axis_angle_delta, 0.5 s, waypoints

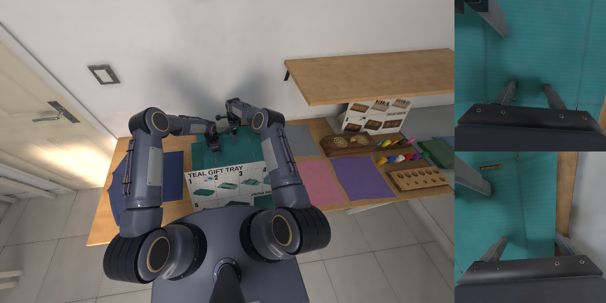R 657 -130 25, -4 0 -100, 100 3 -4, 100. L 548 -30 17, 0 -21 -98, -100 0 0, 62. Base. Head -8 58. Camera 42 -10 809, 52 -7 -85, -14 -99 0

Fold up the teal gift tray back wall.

right position: -1.6 0.0 2.3; rotation: -0.24 0.07 0.97 0.9; gripper: 10.0
left position: -0.1 0.0 -0.7; rotation: 0.47 0.02 0.88 0.8; gripper: 6.0
base: 0.0 0.0 0.0
head: -0.1 0.0
